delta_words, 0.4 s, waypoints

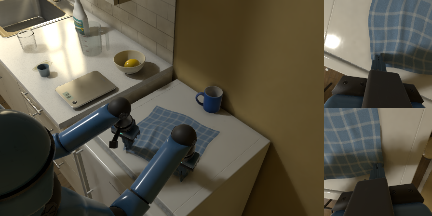R 93 895 642, 7 98 17, 87 2 -49, 2. L -112 895 762, 6 98 16, 87 3 -50, 0. Camera 922, 1 68 73, 100 -2 0

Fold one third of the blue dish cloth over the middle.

R left 56 down 6 near 39 cw 9 tipleft 2 close 2 L left 35 down 6 near 10 cw 9 tipleft 2 close 1
